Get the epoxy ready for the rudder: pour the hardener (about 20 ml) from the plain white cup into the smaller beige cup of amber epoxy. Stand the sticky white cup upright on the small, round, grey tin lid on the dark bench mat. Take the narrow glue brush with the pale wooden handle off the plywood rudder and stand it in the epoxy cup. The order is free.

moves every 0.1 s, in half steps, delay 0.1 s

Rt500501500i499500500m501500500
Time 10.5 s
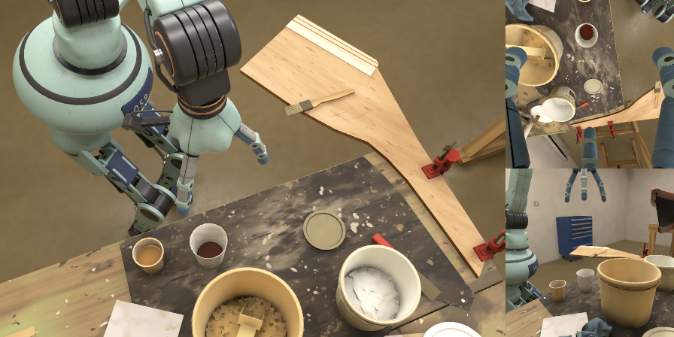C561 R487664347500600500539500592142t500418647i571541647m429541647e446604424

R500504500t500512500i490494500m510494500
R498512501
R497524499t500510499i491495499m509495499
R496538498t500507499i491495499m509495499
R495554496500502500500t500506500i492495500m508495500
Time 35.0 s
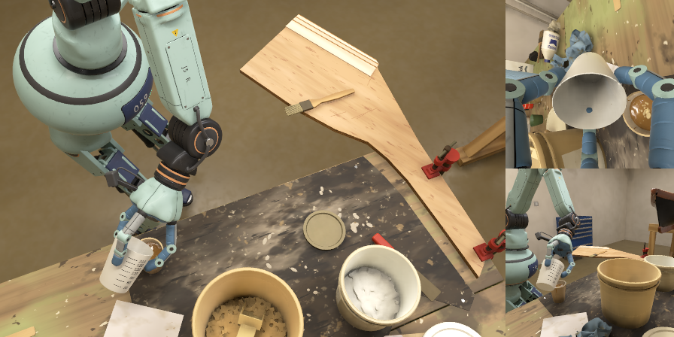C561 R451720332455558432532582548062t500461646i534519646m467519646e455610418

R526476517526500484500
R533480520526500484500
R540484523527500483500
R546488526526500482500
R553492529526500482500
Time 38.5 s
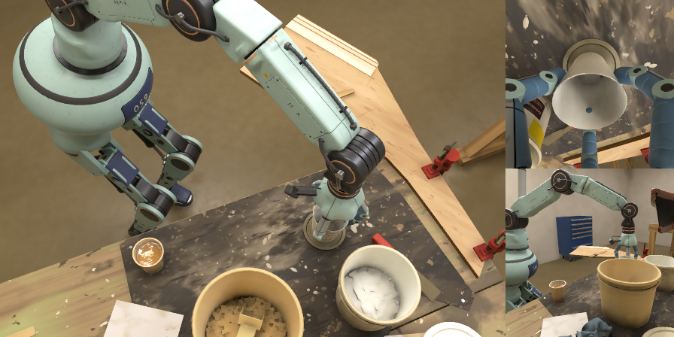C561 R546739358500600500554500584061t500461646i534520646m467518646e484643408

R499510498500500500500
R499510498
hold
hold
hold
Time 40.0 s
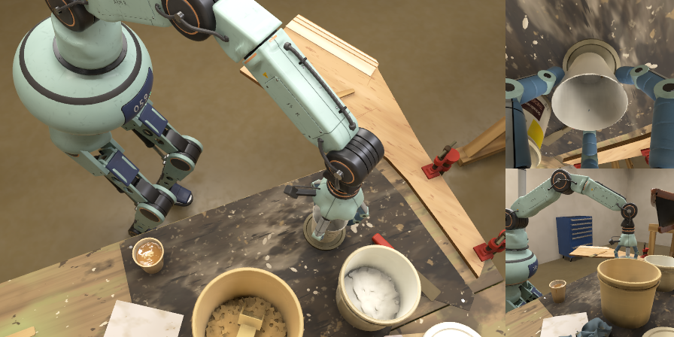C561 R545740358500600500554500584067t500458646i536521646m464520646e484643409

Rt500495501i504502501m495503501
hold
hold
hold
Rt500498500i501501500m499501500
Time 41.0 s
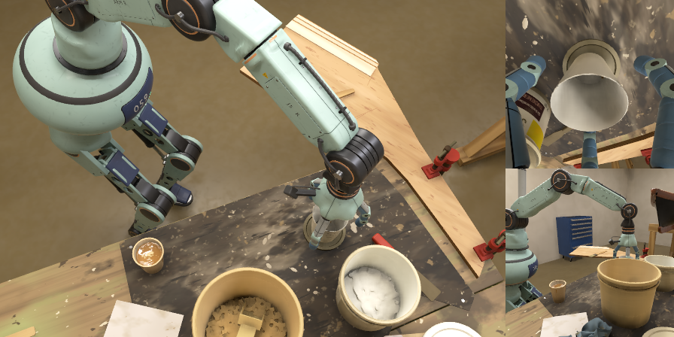C561 R545740358500600500554500584127t500429649i562536649m438536649e484642409

Rt500491498
hold
Rt500498500
Rt500501500
R500494500t500514500i489494500m510494500
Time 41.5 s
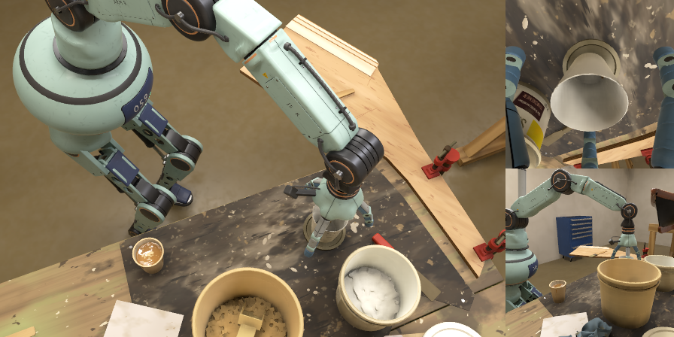C561 R545740358500600500554500584142t500417647i571541647m429541647e484642409

R500486500t500513500
R500472500t500511499i491495499m509495499
R501456497t500506499i492495499m509495499
R500440504500502500500t500506500i490494500m510495500
R499424514500506500500t500505500i490494500m510494500
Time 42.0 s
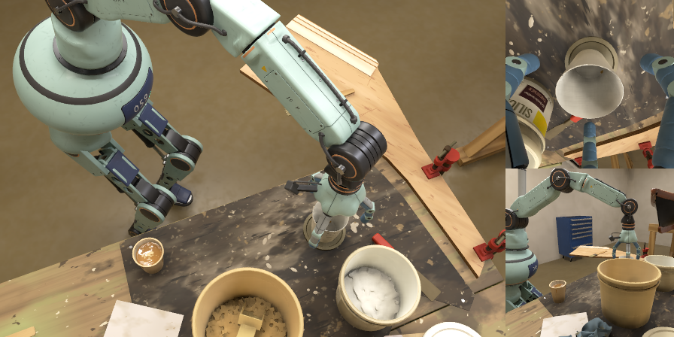C561 R545732357500600500555500584116t500433646i557533647m443532647e482638410

R503424524500516500500t500506500i489494500m510494500
R504440533501528502500t500507500i490494500m510494500
R503460536501536502500t500508500i490494500m510494500
R505472535500538500500t500508500i490494496m510494496
R505480535500536500500t500509500i490494492m510494492
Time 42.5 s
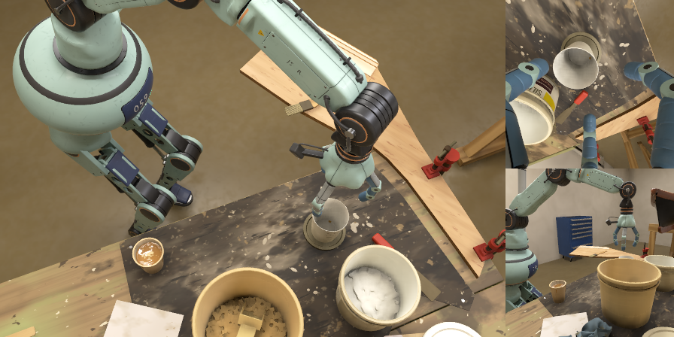C561 R546716365500600500572500569085t500444646i541524647m459524647e479629416

R503486536500536500500t500509500i488493487m512494487
R504490537502538499500t500510498i493496492m507496492
R502492538502538499500t500512492i496498494m504498494
R500494539501538502500t500512489i498499497m502499497
R503494540501538502500t500511491i500500499m501500499
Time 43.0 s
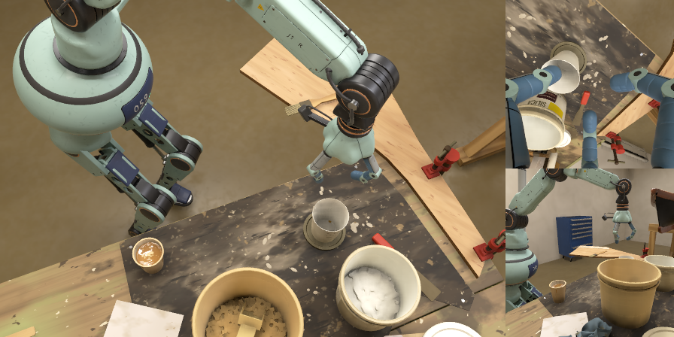C561 R547713375500600500592500540053t500461641i528516634m472516634e478624422

R506496541500538500500t500506500i496498498m505497498
R506498541500536500500t500497504i499500500m501499500
R505498544500536500500t500499499
R506502545502538499500t500501496i501500500m499500500
R509504546502538499500t500503496i497498498m503498498
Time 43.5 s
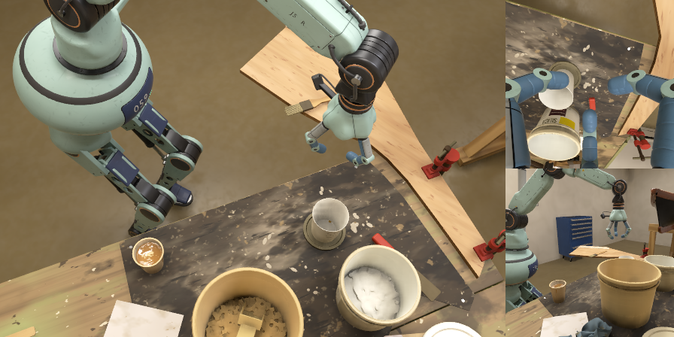C561 R548712387500600500600500506046t500466637i526515632m474515633e477620428

R507504547500536500500t500502496i501500500m499501500
R506506548501536502500t500501498
R506510548501538502500
R505512546500538500500
R505512551500538500500
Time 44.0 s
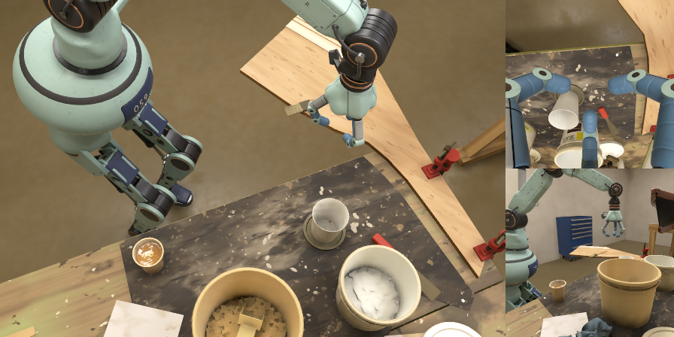C561 R550714399499600500596500470046t500469633i527515632m473515632e477618433

R504510553502538499500
R507512554502536499500
R508514556500536500500
R507516554500538500500
R508522556500538500500
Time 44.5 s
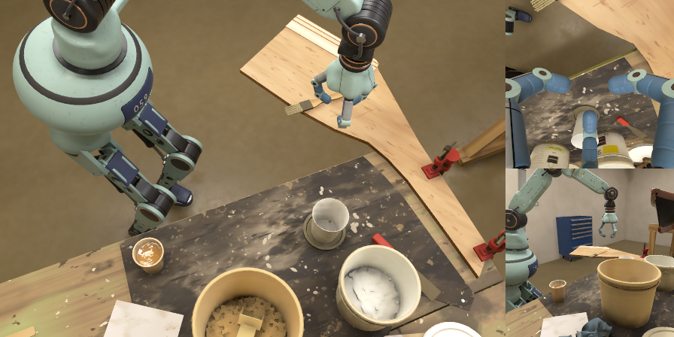C561 R552718414500600500579500439046t500469633i527515632m473516632e478617439

R507526559500536500500
R507530561502536499500
R508536563502538499500
R509542565500538500500
R512550570500534500500
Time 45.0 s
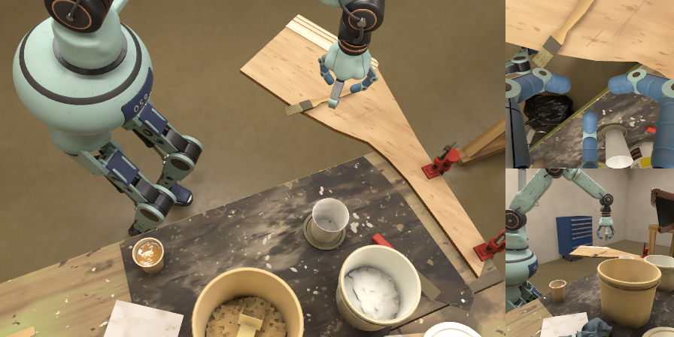C561 R554726431500600500553500415046t500469633i527515632m473516632e482619444

R512552563502528499500
R509550546502518499500
R505542527500510500500
R502528515500504500500
R501514506
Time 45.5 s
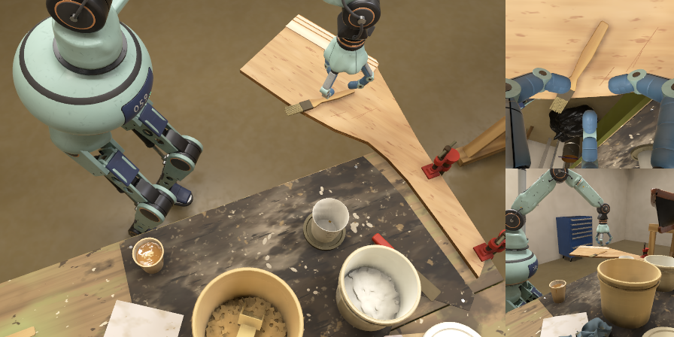C561 R557739443499600500536500407046t500469633i527515632m473516632e488624448

R501506502
hold
hold
hold
R496508498
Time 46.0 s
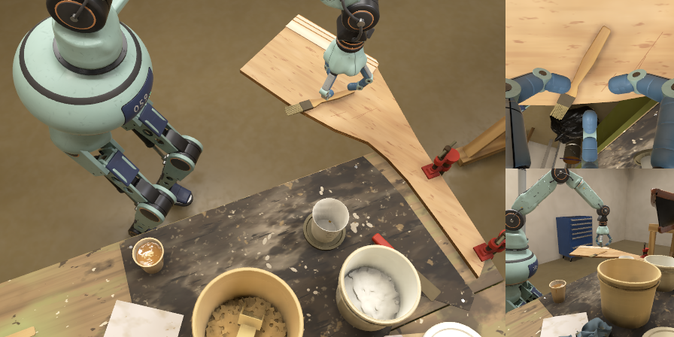C561 R557740444500600500536500407046t500469633i527515632m473516632e488625448

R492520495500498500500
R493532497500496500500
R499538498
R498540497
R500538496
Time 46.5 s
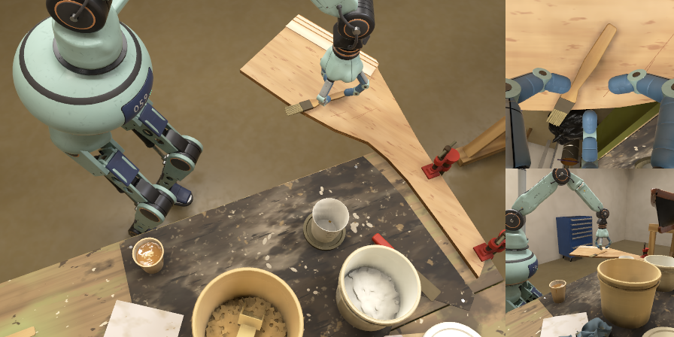C561 R556747443500600500537500407046t500469633i527515632m473516632e491628448

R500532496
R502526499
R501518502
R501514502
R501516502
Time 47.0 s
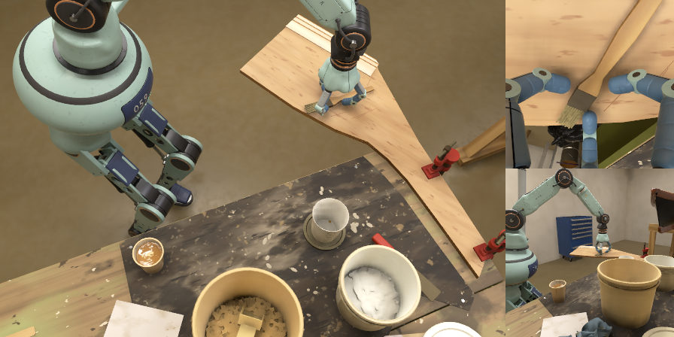C561 R556754442500600500537500407046t500469633i527515632m473516630e493631447

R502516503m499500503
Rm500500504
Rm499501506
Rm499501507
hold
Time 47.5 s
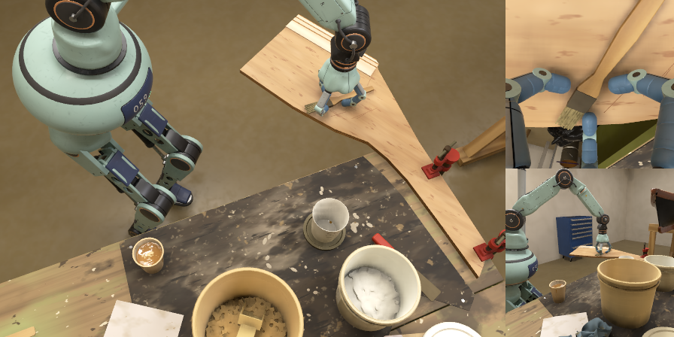C561 R556754442499600499537500407046t500469633i527515632m473515628e493632447

Rm500500507
R502506503m500501507
R502498503m499501508
R500490504m499501507
R500482504
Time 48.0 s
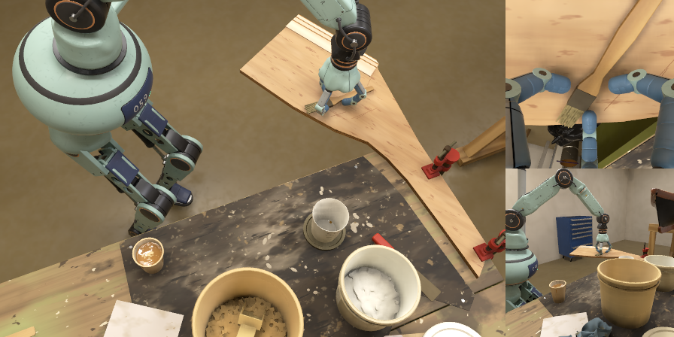C561 R556753442499600499537500407046t500469633i527515632m473515634e493631448

R509480504m499501503
R521480504502502499500m500500498
R532486506m501499496
R539494507m501499495
R539504507
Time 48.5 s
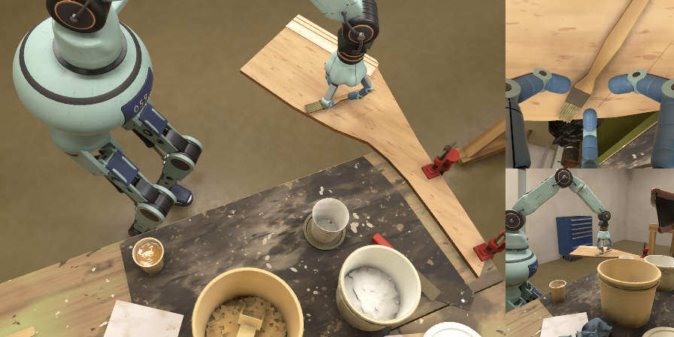C561 R561748444500600500537500407046t500469633i527515632m473516635e494632448

R535510507
R525514506
R514516503
R506516499
R502516499
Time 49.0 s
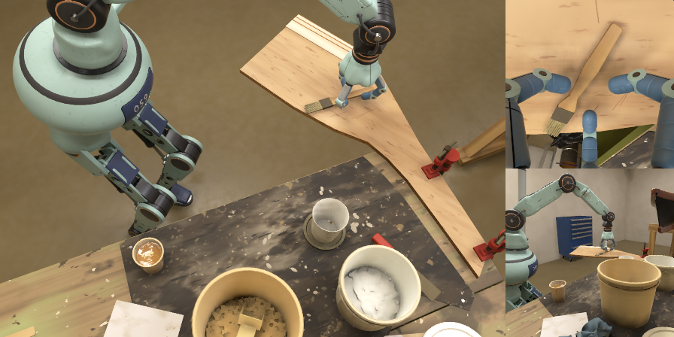C561 R568751445500600500537500407046t500469633i527515632m474515632e498638449

R500514500
R501512502
R500510500
R502508499
hold
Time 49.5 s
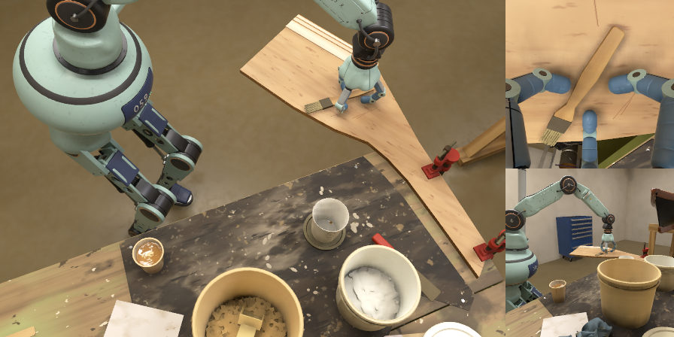C561 R568755445500600500537500407046t500469633i527515632m474515632e499640449

R499502498
hold
hold
R500502500
Ri500501501
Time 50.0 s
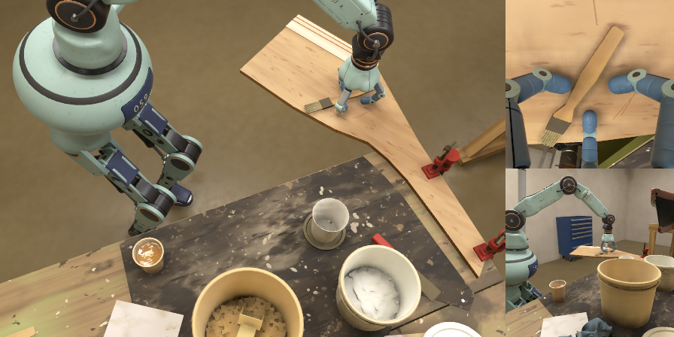C561 R568755445500600500536500407046t500469633i527515632m474515632e499640449

Rt500503500i496498500m504498500
hold
Ri496498500
Rt500506500i496498500m504498500
R500502500i496498500
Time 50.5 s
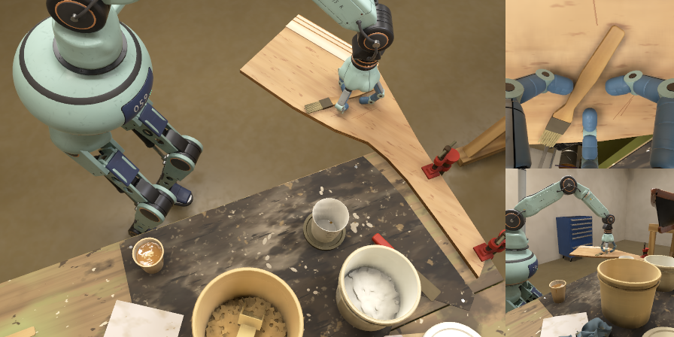C561 R568755445500600500537500407038t500472633i523513632m477513632e499640449

Ri496498500m504498500
Rt500503500i496498500m504498500
Rt500503500i496498500m504498500
Rt500503500i496498500m504498500
Rt500503500i496498500m503498500
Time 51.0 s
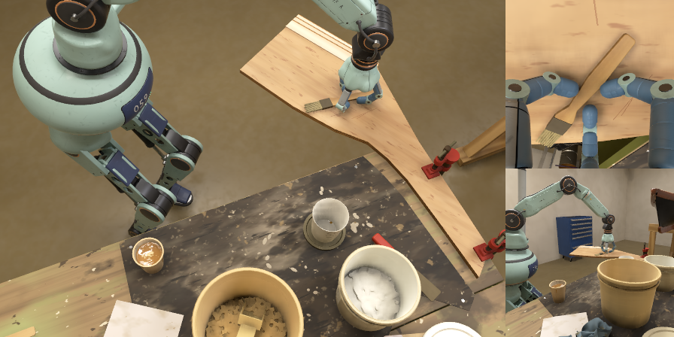C561 R568755445500600500537500407025t500479632i517510632m483510632e499640449

Rt500498500i496497500m503498500
Rm503498500
Ri496497500m504497500
Ri496497500
Rm504498500
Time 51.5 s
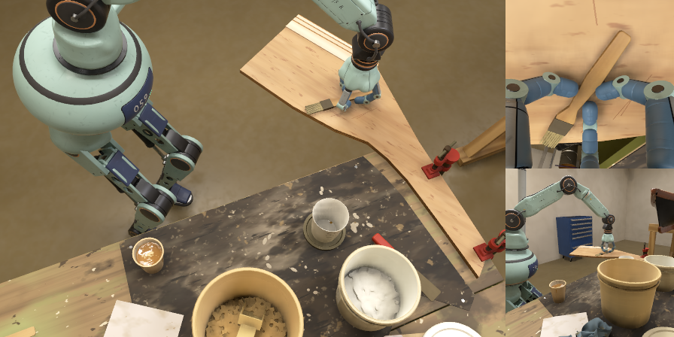C561 R568755445500600500537500407019t500477632i512508632m487507632e499640449

Ri496497500m504498500
Ri496497500m504498500
Ri496497500m504497500
Ri501500500m504497500
Rm504497500
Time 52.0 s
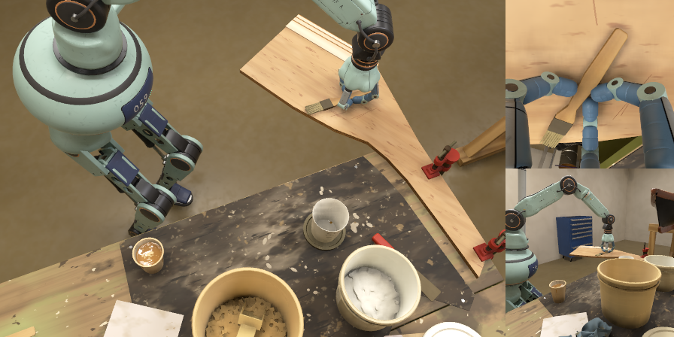C561 R568755445500600500537500407013t500476633i508505633m492505633e499640449

Rt500503499i499499499m500499499
Rt500506498i495497497m502498497
Ri494496497m503497497
Rm504496497
hold
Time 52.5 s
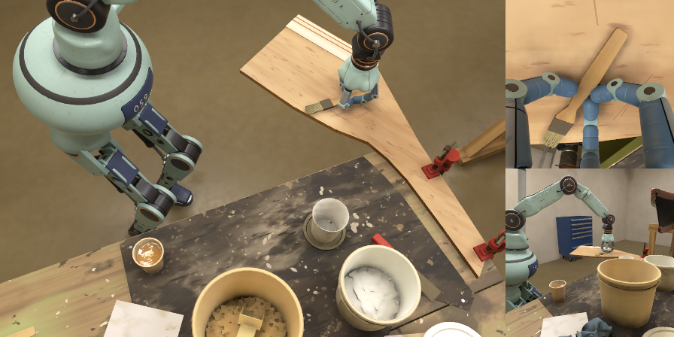C561 R568755445500600500537500407011t500477632i507505632m493505632e499640449

hold
R500498500
R500494500
R503490501
R502486499
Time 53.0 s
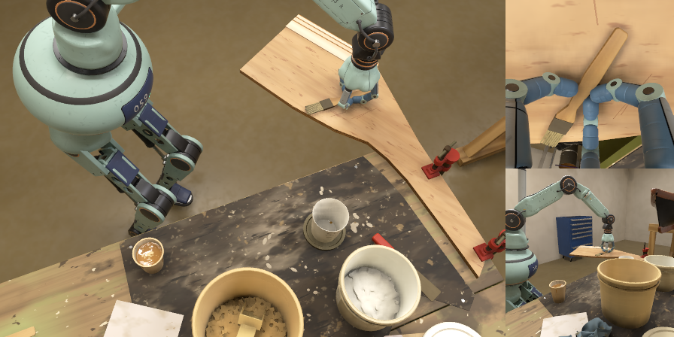C561 R568754445500600500537500407011t500477633i507505633m493505633e498639449

R500484500
R500482500
R498482501
R498482501
R497480499
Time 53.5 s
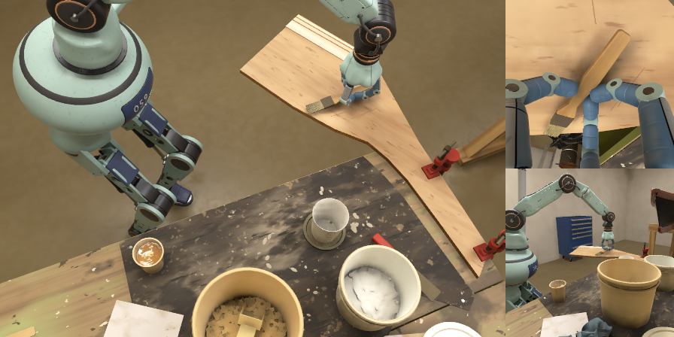C561 R568750445500600500537500407011t500477633i507505633m493505633e497637449

R500480500
R500482500
R500488500
R500492500
hold
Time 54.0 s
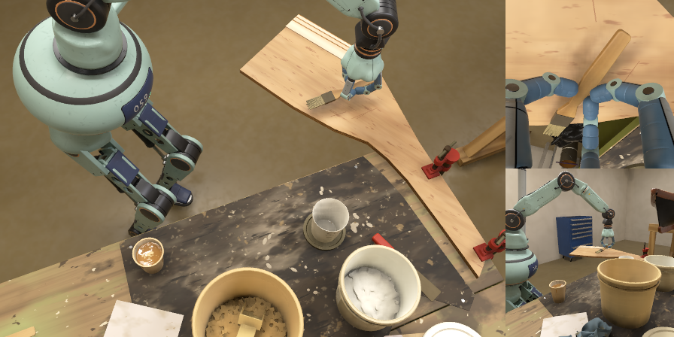C561 R568745445500600500537500407011t500477633i507505633m493505633e496635449

hold
hold
R500498500
R502494499
R503488498
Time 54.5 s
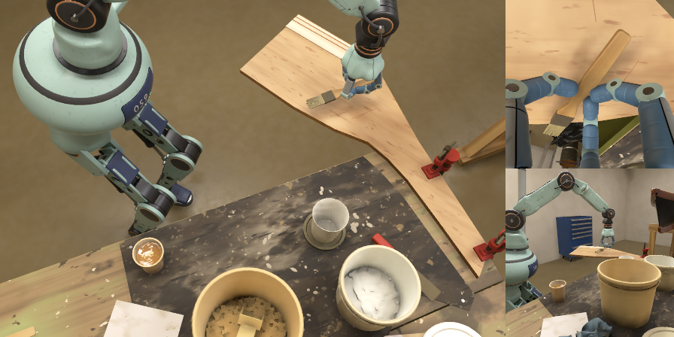C561 R568745445500600500537500407011t500477633i507505633m493505633e495634449

R503482498
R504474495
R506468491
R507466484
R508464479499500498500
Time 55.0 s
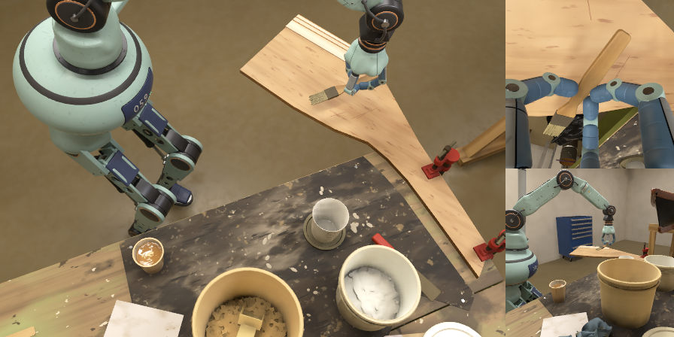C561 R569738443500600500537500407011t500477633i507505633m493505633e494632448

R508458472501500495500
R506454464503500493500
R503454454502500492500
R501456451503502489500i497495496
R497458448503502486500
